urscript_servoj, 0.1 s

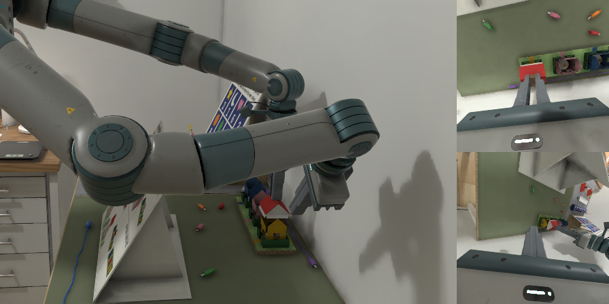R joints 52 38 -32 63 -90 98 -171, 691 -318 1021, -5 65 -76, -5 75 65, 0. L joints 76 0 -90 49 -101 81 -130, 726 -33 938, 0 0 -100, 2 100 0, 13. Torso joints 848. Base. Camera 393 -1230 1412, 17 94 -29, 99 -16 5
servoj([0.9146, 0.6688, -0.5614, 1.1048, -1.5634, 1.7054, -2.9897]) # right
rq_move(255) # right
servoj([1.3248, -0.0037, -1.5682, 0.8638, -1.7601, 1.4096, -2.2774]) # left
rq_move(229) # left
set_torso([0.848])
set_base([0.000, 0.000, 0.0000])

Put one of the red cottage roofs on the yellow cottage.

servoj([1.3205, -0.0024, -1.5703, 0.8659, -1.7626, 1.4051, -2.2761]) # left
rq_move(238) # left
set_base([0.000, 0.000, -0.0003])
